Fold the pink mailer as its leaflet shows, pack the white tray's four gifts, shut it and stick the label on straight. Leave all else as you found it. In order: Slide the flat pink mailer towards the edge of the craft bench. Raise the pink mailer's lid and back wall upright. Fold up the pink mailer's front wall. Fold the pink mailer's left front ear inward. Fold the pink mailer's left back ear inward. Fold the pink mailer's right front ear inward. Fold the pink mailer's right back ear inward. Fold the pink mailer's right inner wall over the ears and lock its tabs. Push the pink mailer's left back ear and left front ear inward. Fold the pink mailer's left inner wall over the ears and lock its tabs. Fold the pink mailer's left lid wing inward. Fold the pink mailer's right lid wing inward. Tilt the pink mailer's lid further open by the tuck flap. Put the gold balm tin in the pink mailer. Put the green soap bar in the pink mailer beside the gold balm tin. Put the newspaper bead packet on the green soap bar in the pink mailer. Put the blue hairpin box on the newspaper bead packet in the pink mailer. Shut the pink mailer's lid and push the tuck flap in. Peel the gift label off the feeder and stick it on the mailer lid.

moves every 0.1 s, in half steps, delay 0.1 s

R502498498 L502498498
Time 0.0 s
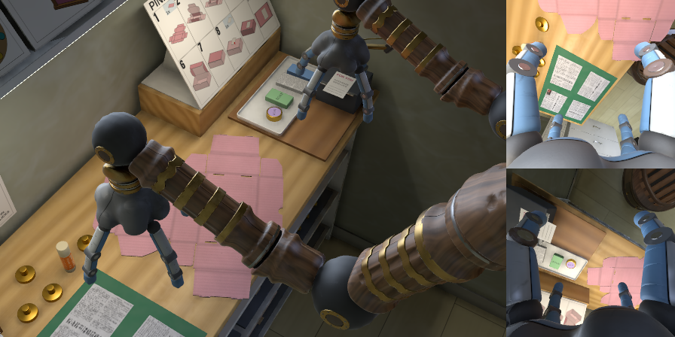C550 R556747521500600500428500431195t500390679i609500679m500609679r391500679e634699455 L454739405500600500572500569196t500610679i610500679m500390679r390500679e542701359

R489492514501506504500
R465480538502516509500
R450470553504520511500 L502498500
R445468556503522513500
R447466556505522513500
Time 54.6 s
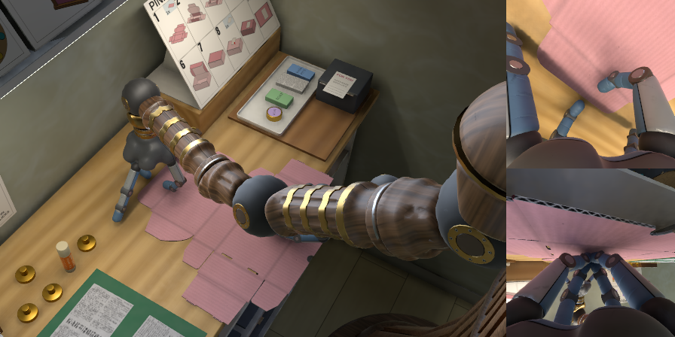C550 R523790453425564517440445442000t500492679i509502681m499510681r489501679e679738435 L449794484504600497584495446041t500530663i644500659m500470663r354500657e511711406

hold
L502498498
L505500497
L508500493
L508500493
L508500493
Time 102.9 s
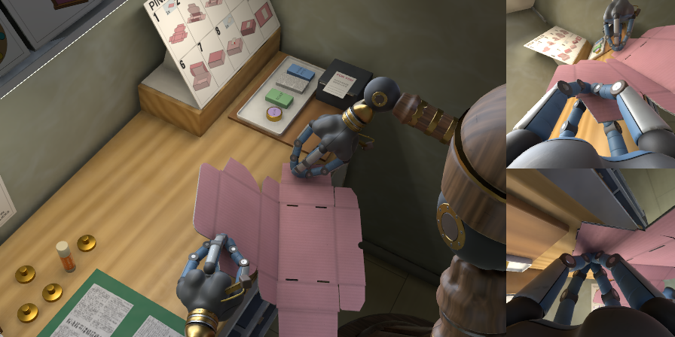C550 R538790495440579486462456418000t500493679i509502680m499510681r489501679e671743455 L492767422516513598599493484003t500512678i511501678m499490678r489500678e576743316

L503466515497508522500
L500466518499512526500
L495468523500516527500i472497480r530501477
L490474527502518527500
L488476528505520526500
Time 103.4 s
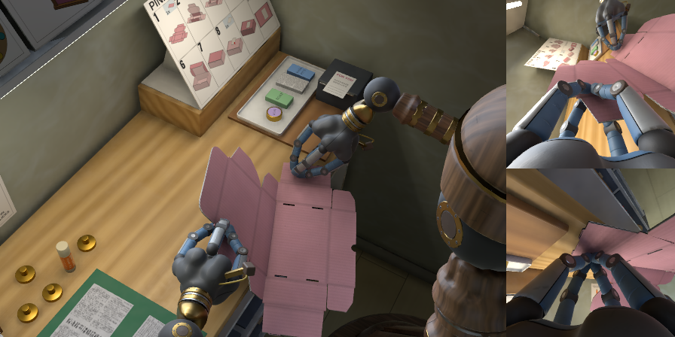C550 R538790495440579486462456418000t500493679i509502680m499510681r489501679e671743455 L491759427523518596596514474002t500511677i511501677m499490678r489499678e572744320

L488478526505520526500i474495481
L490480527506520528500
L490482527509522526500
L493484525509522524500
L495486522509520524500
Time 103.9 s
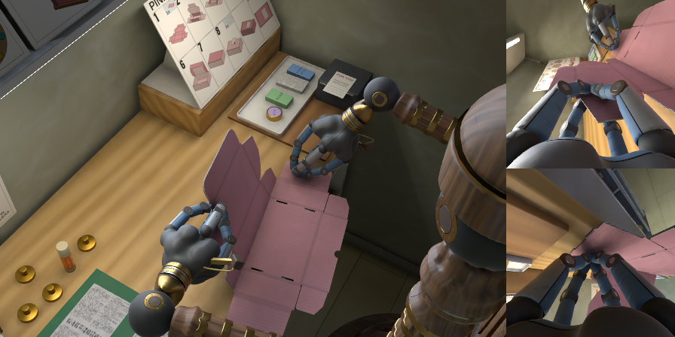C550 R538790495440579486462456418000t500493679i509502680m499510681r489501679e671743455 L488754434537519591582539458002t500511677i510501677m499490678r489499678e564748344

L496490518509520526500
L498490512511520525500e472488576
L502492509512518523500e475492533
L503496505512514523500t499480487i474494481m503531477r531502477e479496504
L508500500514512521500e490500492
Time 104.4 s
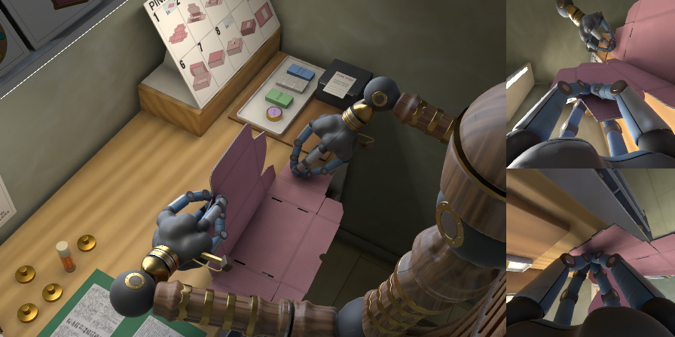C550 R538790495440579486462456418000t500493679i509502680m499510681r489501679e671743455 L488752438548519586563560451002t500511677i510501677m498490678r489500678e557746366

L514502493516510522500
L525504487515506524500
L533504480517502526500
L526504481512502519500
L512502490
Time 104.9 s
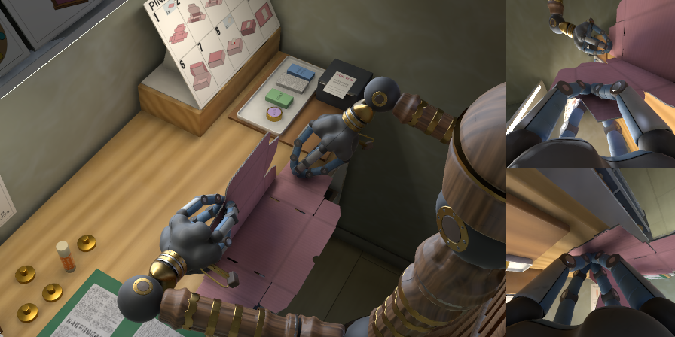C550 R538790495440579486462456418000t500493679i509502680m499510681r489501679e671743455 L493753435549518585545579457002t500511677i510501677m498490678r489500678e560747358

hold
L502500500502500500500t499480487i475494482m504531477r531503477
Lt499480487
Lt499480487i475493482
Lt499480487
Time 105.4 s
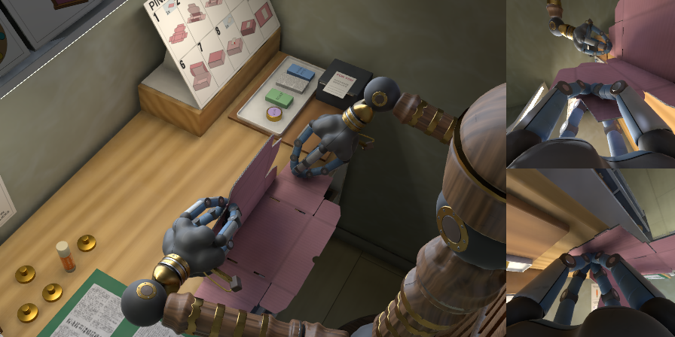C550 R538790495440579486462456418000t500493679i509502680m499510681r489501679e671743455 L494754434549518586544580459002t500511677i510501677m498490678r489500678e561748355

L513500495504502509500t499480487
L529502488510502521500t498480487
L538506484515502526500t498480487
L541508482517502526500t498480487
L539512482517502528500t498480486
